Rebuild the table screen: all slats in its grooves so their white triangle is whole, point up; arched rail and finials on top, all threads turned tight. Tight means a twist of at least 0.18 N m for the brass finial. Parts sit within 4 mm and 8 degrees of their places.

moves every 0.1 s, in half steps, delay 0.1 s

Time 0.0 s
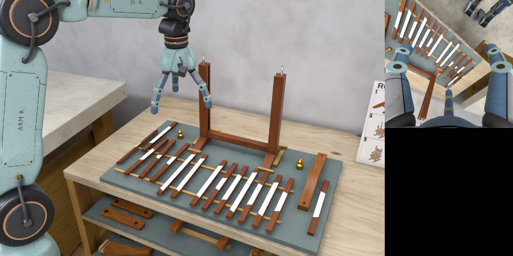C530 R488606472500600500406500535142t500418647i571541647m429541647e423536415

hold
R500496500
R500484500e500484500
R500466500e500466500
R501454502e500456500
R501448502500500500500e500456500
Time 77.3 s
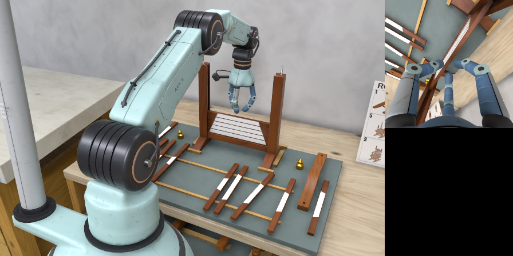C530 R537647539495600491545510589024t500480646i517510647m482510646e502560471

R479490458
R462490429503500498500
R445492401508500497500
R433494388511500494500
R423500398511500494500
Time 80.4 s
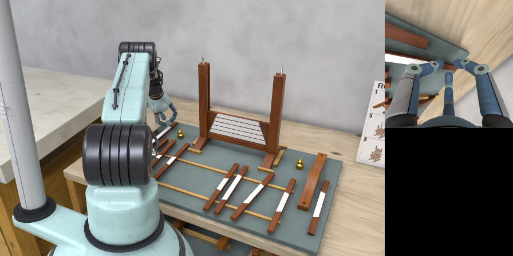C530 R467684585517593533544463582024t500480646i517510647m482510646e461584488

R502520499
R508512494
R517504492
R515502494
Rt500500501m499500501
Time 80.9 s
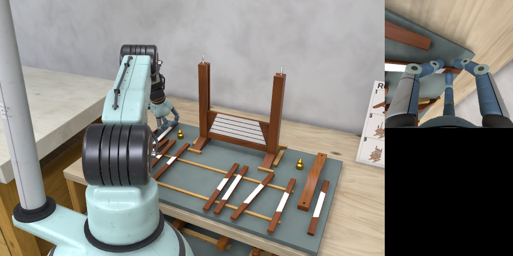C530 R470687584517593533544463582024t500480646i517510647m483510646e462586488

hold
hold
R498498501
R495494504
R495480504
R497468500
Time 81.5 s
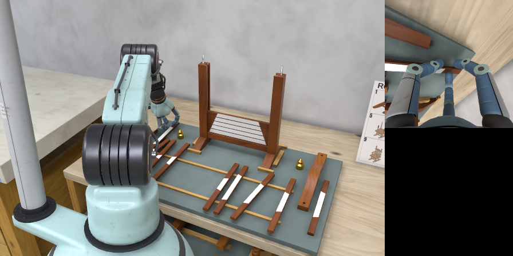C530 R470686584517593533544463582024t500480647i517510647m482510647e462585488

R498466491500506503500
R500474480499518508500
R502484473497544520500
R503492470493572530500
R501496472490584533500
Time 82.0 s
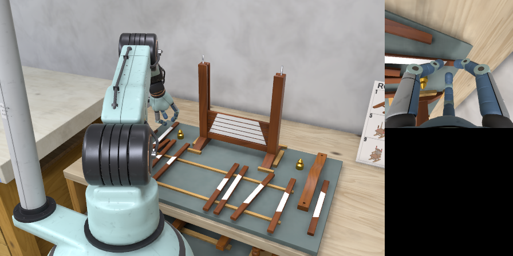C530 R469679579515595528566470568024t500480647i517510647m482510647e464577487

R502498473489588528500
R502500473488590527500
R502502473485590524500
R502504473484586519500
R502508473485576514500
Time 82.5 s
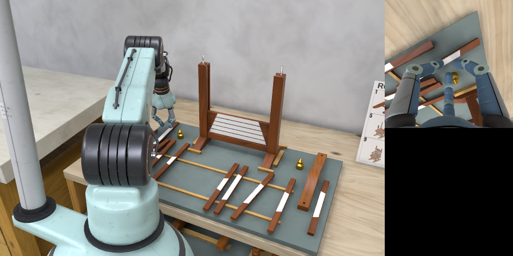C530 R470679571504600508600496495024t500480647i517510647m482510647e467582487

R502514476489550508500
R501520482494524505500
R501514492498508501500
hold
R500500500500500500500
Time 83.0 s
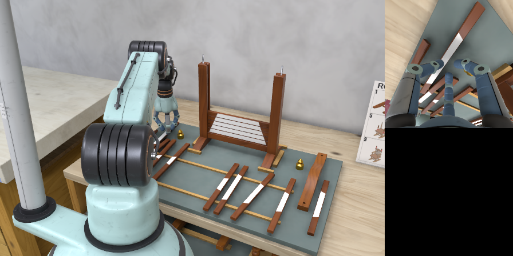C530 R470683566500600501593501463024t500480647i517510647m482510647e468583488

hold
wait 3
R499510498499506498500
R499520496499510498500
R500520497
R500514500
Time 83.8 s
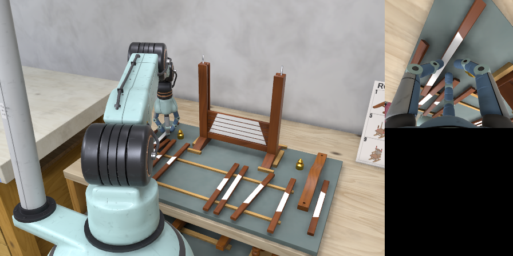C530 R470685566500600500591500460024t500480647i517510647m482510647e468585488

hold
R499506498t500499500
R496506501
R490506503
R488508504
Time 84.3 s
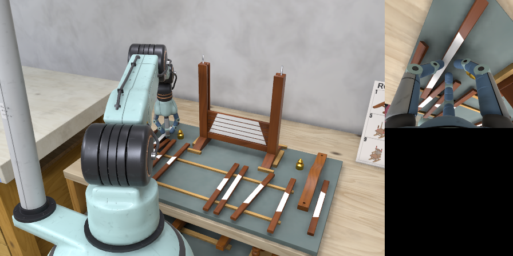C530 R469686566500600500591500459024t500481646i517510647m482510647e468586488

R488508504t500498501
R488508504
R489508506
R491506504t500499500
R492502503t500500499
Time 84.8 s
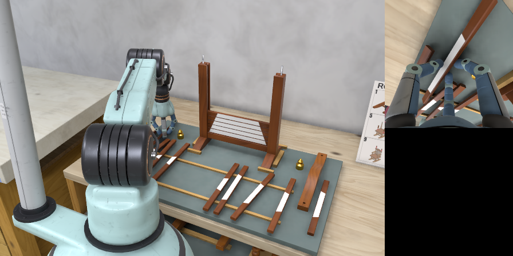C530 R466688567500600500591500459025t500479647i517510647m482510647e466590489

Rt500501500
Rt500501500
Rt500505500i496497500m505497500
Rt500505500
Rt500505500i495497500m505497500
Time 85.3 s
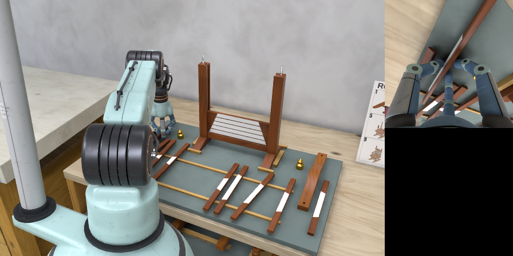C530 R465688568500600500591500459020t500482647i516509647m484509647e465590489

Rt500505500i495498500m505497500
Rt500500499i497499500m505497500
Rt500512494i486491491m515491491
Rt500524485i474483478m527483477
Rt500532478i468480469m532480468
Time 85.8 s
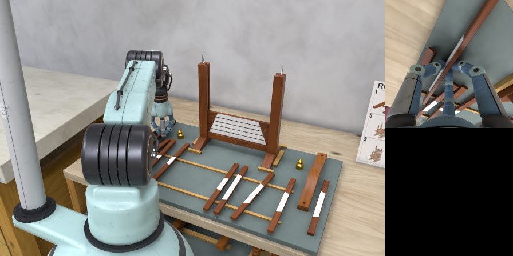C530 R465688568500600500591500459009t500484647i509507646m492506647e465590489

Rt500531479
Rm528481472
hold
hold
R498480497
R494456489
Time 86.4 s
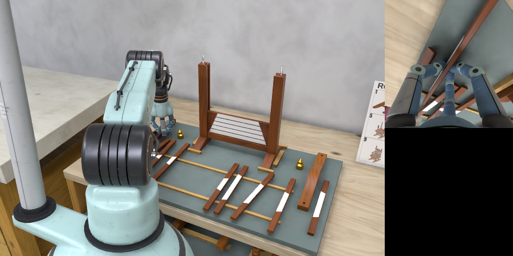C530 R465687567500600500591500459003t500486646i505505643m495505643e465589488

R483432468500490503500
R475418444500480503500
R488406431500472503500
R509406428499466506500
R532408433499462506500
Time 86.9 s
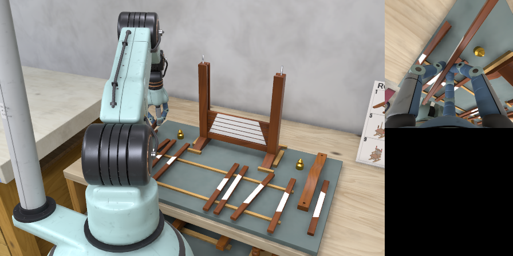C530 R463665553497600501598503478003t500486646i505505643m495505643e466556479

R551412442499460506500
R566414451499458506500
R572416453499456506500
R575418456500454507500
R577420460502452506500
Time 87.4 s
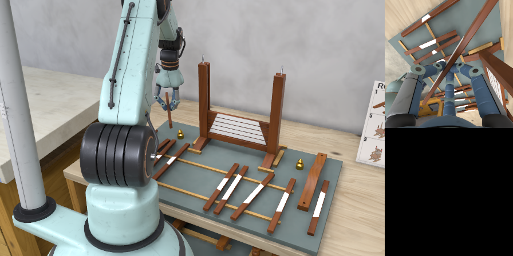C530 R478644540493600500599507514003t500486646i505505643m495505643e473539467

R577420460502452506500
R576420461502454506500
R576422461502456506500
R577420460505456506500
R578420461505456506500
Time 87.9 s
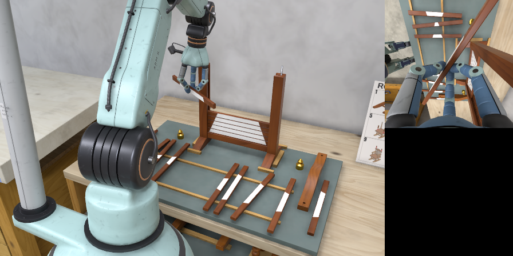C530 R501619527486599500580511559003t500486646i505505643m495505643e483526451

R579420466504458505500
R584422472504460505500m527481473
R588428484505462504500
R580452517505466504500
R567478550504474505500
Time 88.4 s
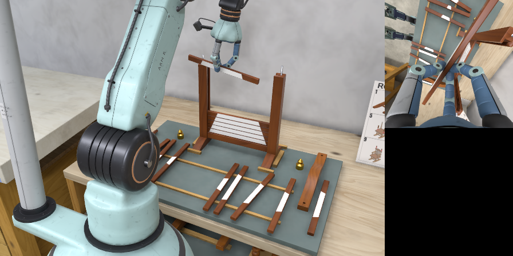C530 R521600521483599499555510583003t500486646i505505643m495505643e490525447

R544498555501484502500
R524506542500492500500
R507504520
hold
R500500500502500499500
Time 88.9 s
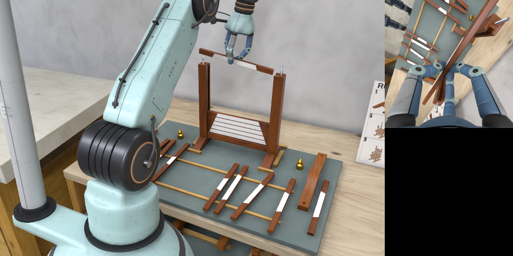C530 R530599531481598498546511588003t500486646i505505643m495505643e499538457

hold
hold
hold
hold
R516508531
R528514557
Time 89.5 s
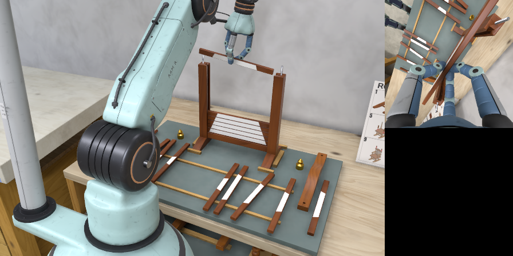C530 R530599532482598499546510588003t500486646i505505643m495505643e498538457

R527518552502500499500
R518514534505500496500
R508512514503500498500
R502514503500500500500
R501518502t500531479m526480474
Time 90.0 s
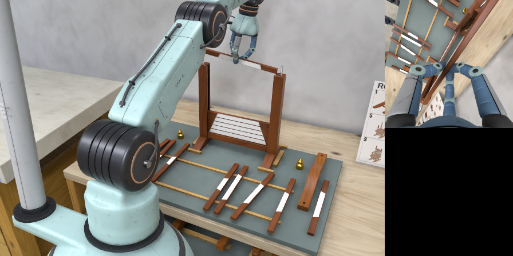C530 R535603542483599500546508588003t500486646i505505643m495505643e504556467

R503518500497500500500
R503516498495500496500
R504518499494500492500t500530480m528481472
R503518500493500490500
R498520501493500490500
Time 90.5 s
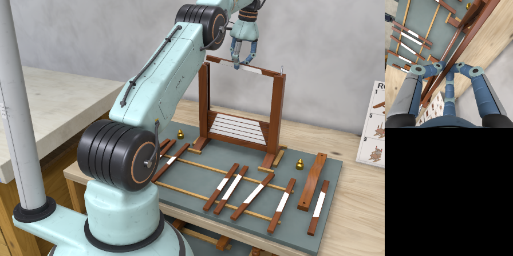C530 R536609542487599495546510588003t500486646i505505643m495506643e503558469

R498524501496500491500
R497526500496500491500
R497518500
hold
R501500502
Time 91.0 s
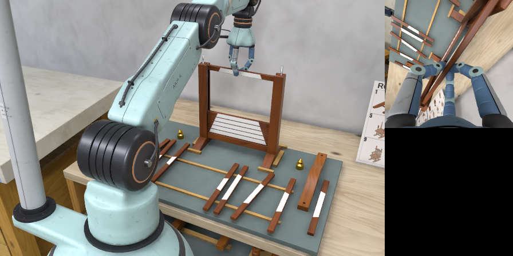C530 R536614542493599492547511588003t500486646i505505643m495506643e501557470

hold
hold
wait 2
R500518500498500497500
R498538501496500495500
R498564501
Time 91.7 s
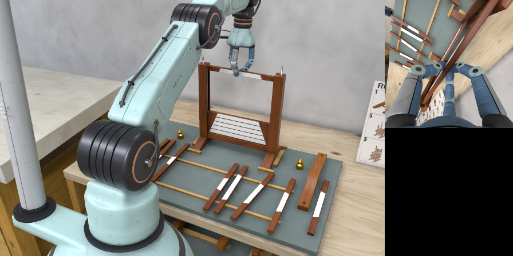C530 R536615542494599491547511587003t500486646i505505643m495506643e501557470

R498586501
R500598500
R500600500
R500594500
R500586500
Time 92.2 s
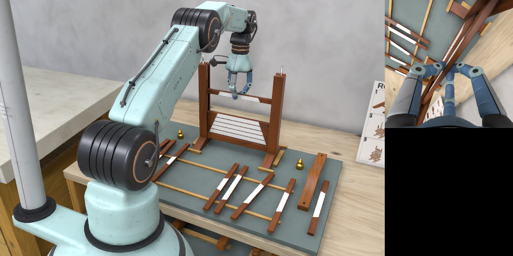C530 R536638542495599490547511587003t500486646i505505643m495506643e501561472

R500564500
R500540500t500523486i477485481m523485480
R500518500t500508496i492494495m509494495
Rt500499500i501500500m499500500
Rt500497500i502501500m498501500
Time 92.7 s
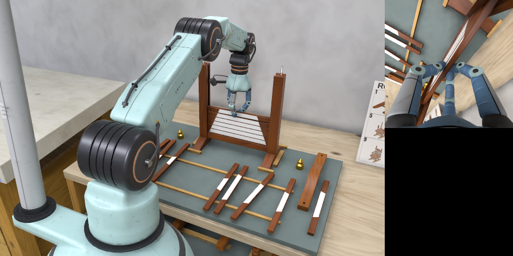C530 R536654542495599490547511587004t500486646i506506643m495506644e502566474

Rt500496500i504502500m496502500
hold
hold
Ri504502501m494502501
Ri506502502m493502502
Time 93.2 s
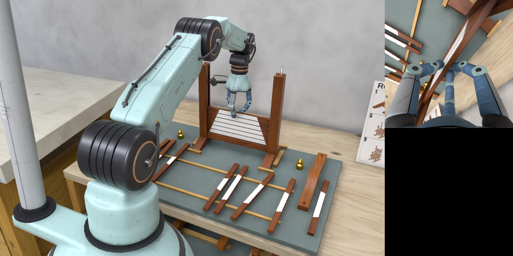C530 R536654542495599490547511587014t500480646i510508644m491508644e502566474

Ri506502502m494502502
Rm496501501
Rt500499500i503501501
Rm498500500
R500498500
R500486500
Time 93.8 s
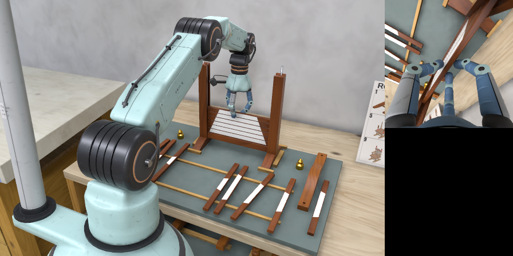C530 R536654542495599490547511587024t500480646i517510646m483510646e502566474

R500472500
R500462500
R500456500
R500462497
R497474492
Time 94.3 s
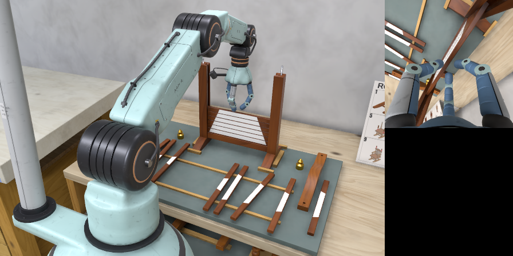C530 R536645542495599490547511587024t500479646i517510646m483510646e501562472

R494488479502500499500
R495502464503500498500
R502520436511500494500
R509536413518500491500
R514548402525500486500
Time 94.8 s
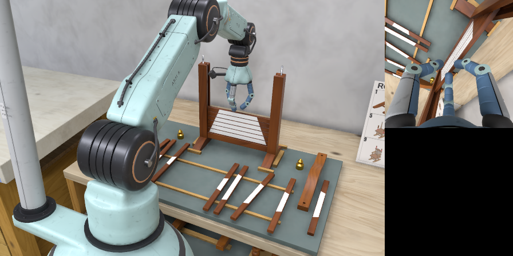C530 R535645533497600495547506588024t500479646i517510646m483510646e500549466

R514562402530500483500
R510580423531500482500
R505598446528502481500
R501602472524502482500
R500596490518502484500
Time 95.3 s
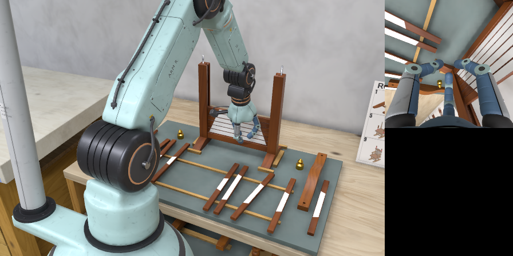C530 R539664512513597521546475585025t500479646i517510646m483510646e501536454

R499572498512502489500
R498546501
R500522500
hold
hold
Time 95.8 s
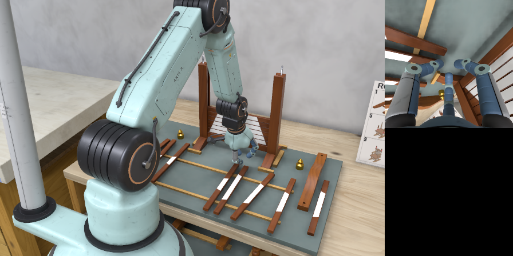C530 R539681511521593530545464582025t500479646i517510646m483510646e504545460

hold
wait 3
R500512500
R498524501500498500500
R498526501
R498520501
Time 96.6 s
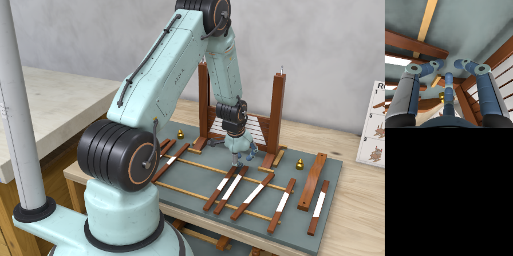C530 R539684511521593530544464582025t500479646i517510646m483510646e505547461

R488512507501500502500
R477504512
R482500509
hold
hold
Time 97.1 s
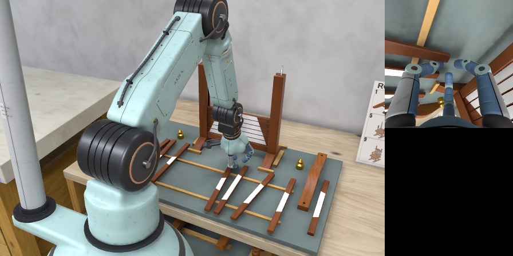C530 R535686513520593531544464582025t500479646i517510646m483510646e504549463

hold
R503496500
R504492499
R503480498
R502468496
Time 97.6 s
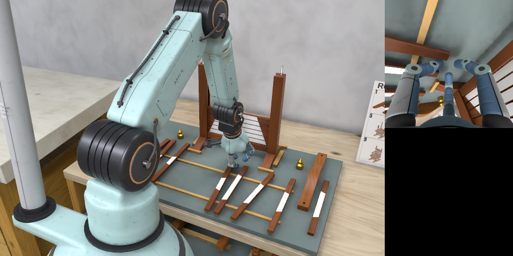C530 R536684513520593531544464582025t500479646i517510646m483510646e504548462

R500468487501504502500
R498476477499512506500
R494484462499536516500
R492492449498560524500
R492498446496574528500
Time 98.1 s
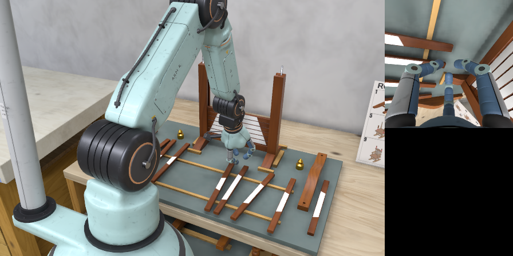C530 R535678506518595527562468571025t500479646i517510646m483510646e503542458

R493500450495578526500
R494500452494580525500
R494498452492580523500
R493498450491582522500
R493500450490582520500
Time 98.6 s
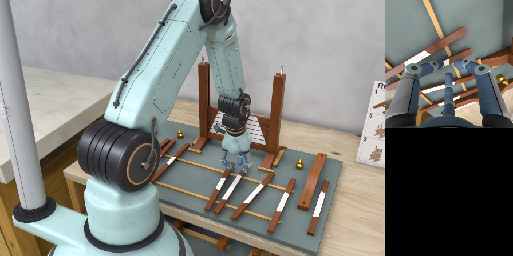C530 R533678492509599511599490509025t500479646i517510646m483510646e504539454

R493504450489576516500
R493510450490566513500
R494516465492542509500
R497520480495518504500
R498514491
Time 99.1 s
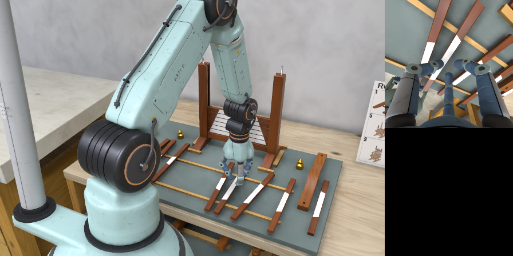C530 R530681480500600501589500454025t500479646i517510646m483510646e507539452

R500504497499500498500
R500500500
hold
hold
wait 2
R500510500
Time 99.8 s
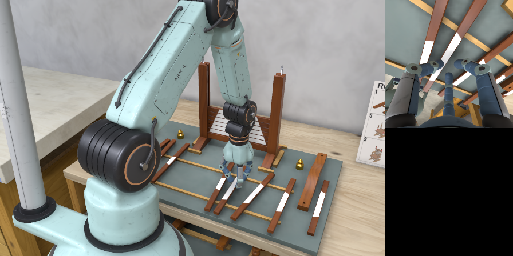C530 R530682479500600500588500453025t500479646i517510646m483510646e508540453

R499520498
R500520500
R501514502
hold
R497504500
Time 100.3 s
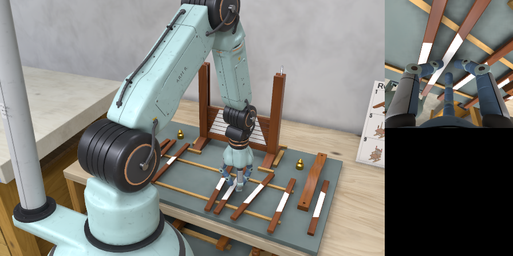C530 R530685479500600500589500453024t500480646i517510646m483510646e509543454

R494504502
R491504504t500499501
R489506506t500498502
R488508507
R488508507
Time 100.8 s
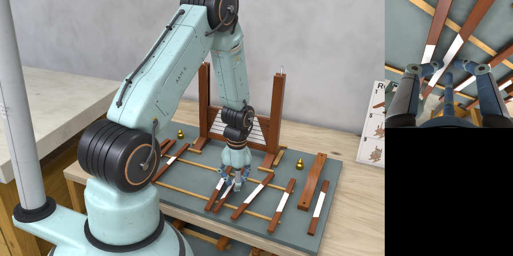C530 R529686480500600500588500453024t500480646i517510646m483510646e508543455

R489506506
R492504503
R494502502t500500499
R497500502
hold
